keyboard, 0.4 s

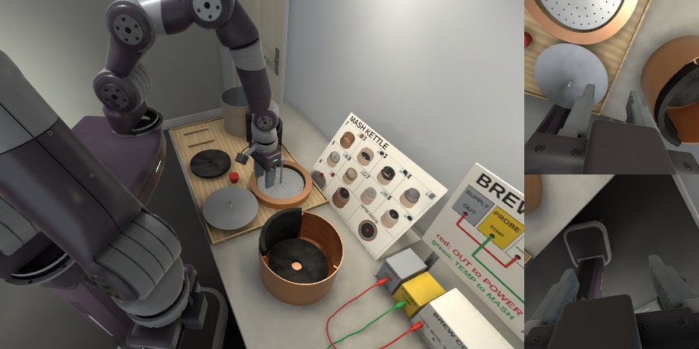R -117 457 135, 0 100 0, -10 0 -99, 94. L 8 611 610, 0 100 -1, 57 0 -82, 43. Base. Camera 819, 0 70 72, 100 0 0

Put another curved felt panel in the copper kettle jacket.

L> a15 r4 w92 e12
